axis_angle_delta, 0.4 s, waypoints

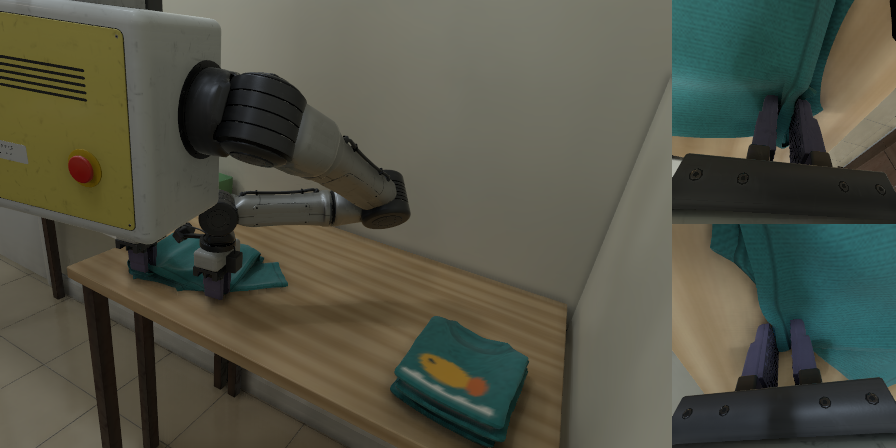R 197 -87 15, 1 0 -100, 100 -2 1, 16. L 208 97 23, 0 0 -100, -100 2 0, 15. Base. Camera -511 -475 533, 90 20 -40, 27 -96 12

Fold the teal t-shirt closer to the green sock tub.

right position: 0.4 0.0 -0.3; rotation: 0.02 0.98 0.18 0.5; gripper: 1.0
left position: 0.4 0.0 -0.1; rotation: -0.02 1.00 -0.05 0.3; gripper: 1.1
